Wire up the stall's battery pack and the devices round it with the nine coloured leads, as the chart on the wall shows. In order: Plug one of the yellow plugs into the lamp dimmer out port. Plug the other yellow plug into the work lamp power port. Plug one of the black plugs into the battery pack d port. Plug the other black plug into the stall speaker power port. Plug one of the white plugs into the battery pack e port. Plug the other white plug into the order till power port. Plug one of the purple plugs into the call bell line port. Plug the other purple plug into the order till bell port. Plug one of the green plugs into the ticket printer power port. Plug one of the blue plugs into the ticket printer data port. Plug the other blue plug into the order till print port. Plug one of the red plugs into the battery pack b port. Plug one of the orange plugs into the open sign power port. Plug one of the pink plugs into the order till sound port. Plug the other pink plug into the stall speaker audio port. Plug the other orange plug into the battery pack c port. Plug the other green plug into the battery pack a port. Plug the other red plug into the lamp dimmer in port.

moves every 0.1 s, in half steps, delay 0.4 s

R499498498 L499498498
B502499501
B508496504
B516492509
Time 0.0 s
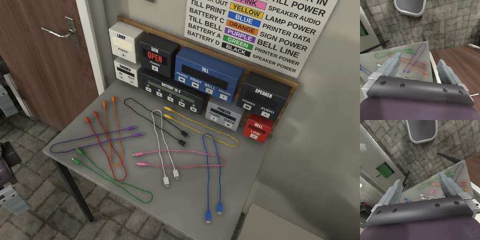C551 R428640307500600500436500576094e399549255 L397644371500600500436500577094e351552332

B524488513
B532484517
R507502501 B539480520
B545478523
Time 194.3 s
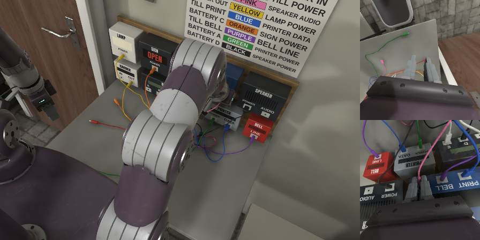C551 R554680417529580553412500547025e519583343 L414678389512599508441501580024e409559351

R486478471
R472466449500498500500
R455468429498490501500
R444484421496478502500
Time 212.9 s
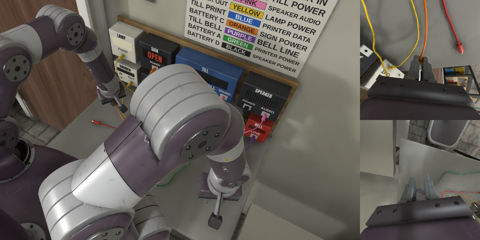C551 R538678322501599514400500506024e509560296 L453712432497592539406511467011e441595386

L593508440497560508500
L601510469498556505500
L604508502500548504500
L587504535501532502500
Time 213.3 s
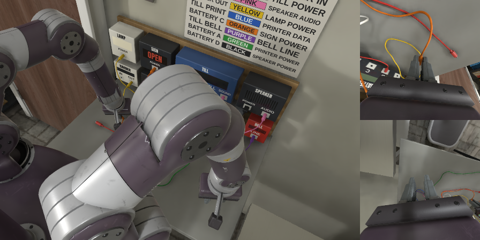C551 R539678322501599514400500506024e509560296 L468711414508593536401504511011e447593374

L568500560500518500500
L550496564
L536498554
L531496547
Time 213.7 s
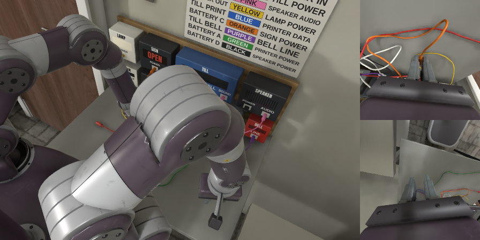C551 R539678322501599514400500506024e509560296 L488713414515594532410500544011e460595377

L529494548
L531496549
L533498548
L527498536500502500500
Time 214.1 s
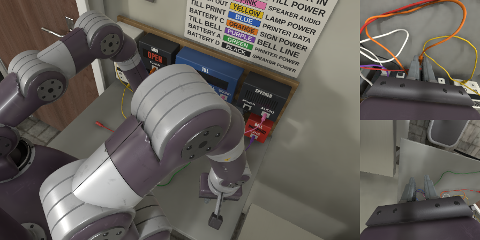C551 R539678322501599514400500506024e509560296 L497713426516594531411500546011e464598385

L517498521
L507498510
L503498505
hold
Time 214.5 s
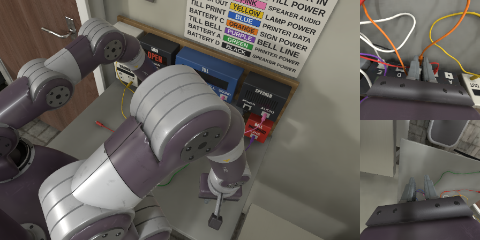C551 R539678322501599514400500506024e509560296 L503713435516594531412500547011e465604387

L500498500
L500498500
L500500500
hold
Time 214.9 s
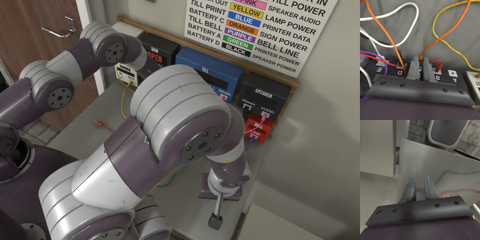C551 R539678322501599514400500506024e509560296 L505713437516594531412500547011e465606387

hold
hold
L496498502
L495500507
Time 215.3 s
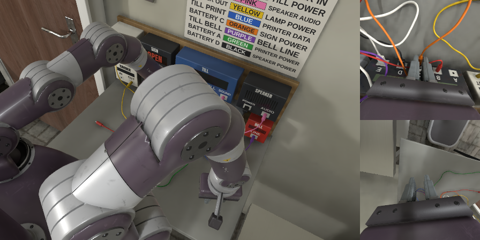C551 R539678322501599514400500506024e509560296 L505714437516594531412500547011e465606387

L494500510501500497500
L495500512
L498500510
L502498508
L503498510
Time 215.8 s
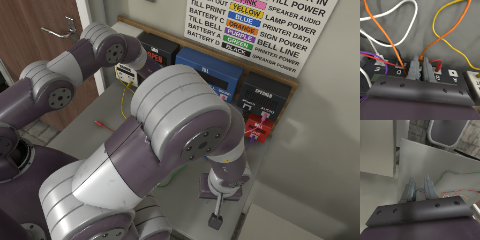C551 R539678322501599514400500506024e509560296 L505714439517593531412500547011e464606388

L503498510
L504498509
L506498513
L508498516
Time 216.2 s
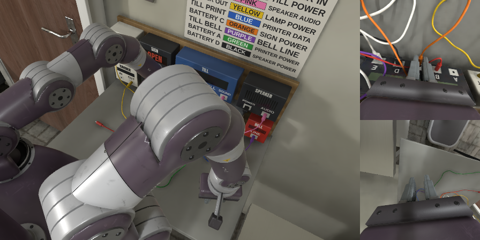C551 R539678322501599514400500506024e509560296 L505714441517593532412500547011e464608389

L512498519
L509498518
L508496516
hold
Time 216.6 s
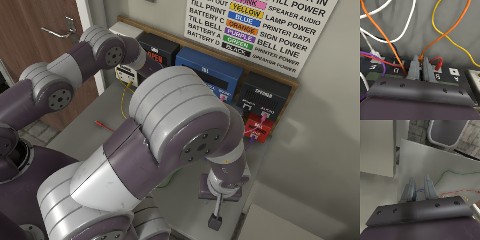C551 R538678321501599514400500506024e509560296 L505714442517593531412500547011e464610389

L505496511
L503496505
L499494503
L497494499
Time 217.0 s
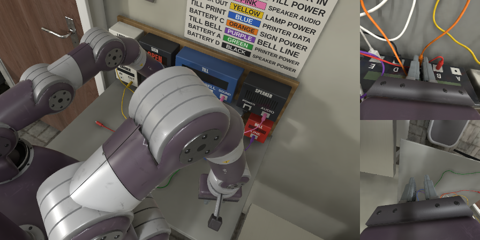C551 R538678321501599514400500506024e509560296 L506715443517593531412500548011e464611390

hold
hold
L488494481498500501500
L478494462495500503500
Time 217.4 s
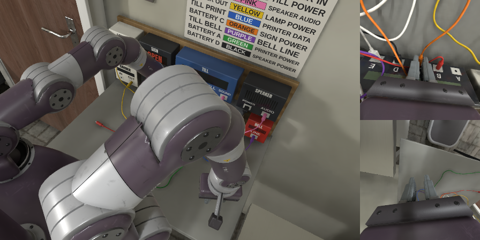C551 R539678322501599514400500506024e509560296 L506715443518593532412501548011e464610390

L464498437487498509500
L460500429482496513500
L460502429485498510500
L462502434491500504500
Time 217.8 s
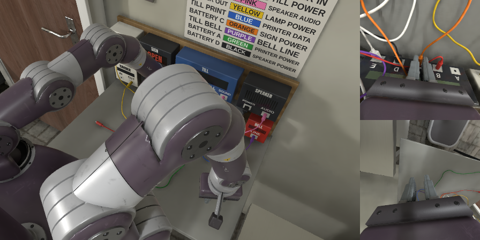C551 R539678322501599514400500506024e509560296 L504714439517594530412501548011e464606389

L469500448
L478500460
L485500474
L492498488
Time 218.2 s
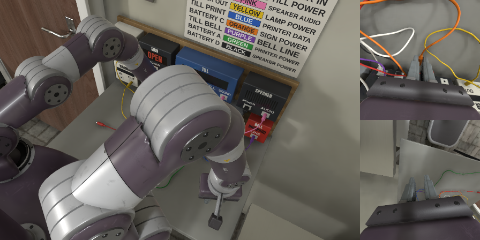C551 R539678322501599514400500506024e509560296 L496714425511597522411500546011e464599386

L495498494
hold
hold
hold
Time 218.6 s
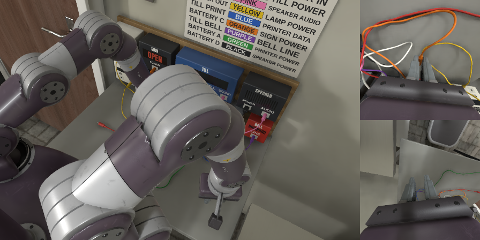C551 R539678322501599514400500506024e509560296 L493714419511597521411500546011e464597384

hold
L506492508508500498500
L514484520516500496500
L522476529523500493500
L527472536527500491500
L531478543522500491500
